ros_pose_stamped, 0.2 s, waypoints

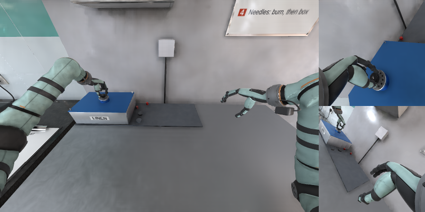R 513 -269 188, 20 26 -94, 86 41 30, 62, tips 13 2 105, 18 77 105, 3 77 105. L 678 329 139, 0 0 -100, -97 25 0, 5, tips 2 -26 105, 23 -50 105, 6 -37 58. Base. Head 1 27. Camera 178 2 447, 79 2 -61, 2 -100 0
right_pose: {position: {x: 0.5135, y: -0.2692, z: 0.1880}, orientation: {x: 0.518, y: 0.839, z: 0.166, w: 0.018}}
right_gripper: {position: 0.0618}
right_thumb: {thumb_x: 0.0127, thumb_y: 0.0023, thumb_z: 0.1045}
right_index: {index_x: 0.0177, index_y: 0.0767, index_z: 0.1053}
right_middle: {middle_x: 0.0034, middle_y: 0.0766, middle_z: 0.1053}
left_pose: {position: {x: 0.6785, y: 0.3293, z: 0.1392}, orientation: {x: -0.611, y: 0.792, z: -0.001, w: 0.002}}
left_gripper: {position: 0.0054}
left_thumb: {thumb_x: 0.0022, thumb_y: -0.0259, thumb_z: 0.1053}
left_index: {index_x: 0.0230, index_y: -0.0505, index_z: 0.1053}
left_middle: {middle_x: 0.0056, middle_y: -0.0373, middle_z: 0.0583}
base: {forward: 0.0000, left: 0.0000, turn_left: 0.000}
head: {pan: 0.025, tilt: 0.473}

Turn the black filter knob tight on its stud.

right_pose: {position: {x: 0.5144, y: -0.2692, z: 0.1876}, orientation: {x: 0.518, y: 0.839, z: 0.166, w: 0.017}}
right_gripper: {position: 0.0621}
right_middle: {middle_x: 0.0036, middle_y: 0.0772, middle_z: 0.1053}
left_pose: {position: {x: 0.6800, y: 0.3295, z: 0.1384}, orientation: {x: -0.611, y: 0.792, z: -0.001, w: 0.001}}
left_gripper: {position: 0.0023}
left_thumb: {thumb_x: -0.0032, thumb_y: -0.0274, thumb_z: 0.1043}
left_index: {index_x: 0.0275, index_y: -0.0530, index_z: 0.1051}
left_middle: {middle_x: 0.0055, middle_y: -0.0373, middle_z: 0.0580}
base: {forward: 0.0001, left: 0.0000, turn_left: 0.000}
head: {pan: 0.027, tilt: 0.474}
